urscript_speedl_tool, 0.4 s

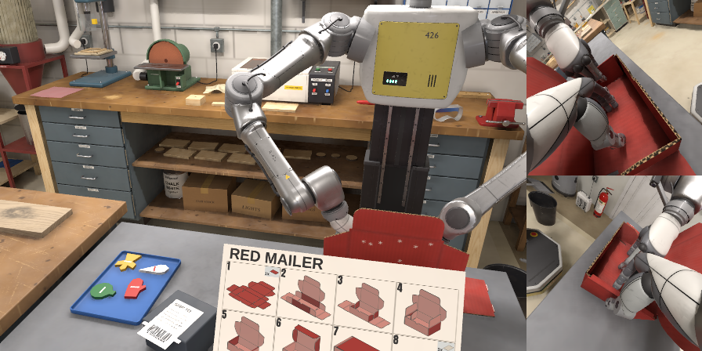R 213 690 918, -16 99 3, 95 16 -26, 2, tips 16 36 133, 18 59 132, 7 48 68, -11 46 60. L 336 710 878, -1 100 0, 98 1 -21, 54, tips 13 -16 134, 25 -86 135, 6 -86 135, -11 -86 131. Base. Camera 1568, 0 43 90, 100 1 0

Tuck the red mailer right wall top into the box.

speedl(in_tool([0.000, 0.001, -0.001, 0.00, 0.00, 0.00]), a=5) # right
rq_move(255) # right
set_thumb([-0.001, -0.002, 0.000]) # right
set_index([0.000, -0.002, -0.002]) # right
set_middle([0.000, 0.000, 0.000]) # right
set_ring([0.000, 0.000, 0.000]) # right
speedl(in_tool([0.000, 0.000, 0.000, 0.00, 0.00, 0.00]), a=5) # left
rq_move(130) # left
set_thumb([0.000, 0.000, 0.000]) # left
set_index([0.000, 0.000, 0.000]) # left
set_middle([0.003, 0.002, 0.000]) # left
set_ring([0.000, 0.000, 0.000]) # left
set_base([0.000, 0.000, 0.000])
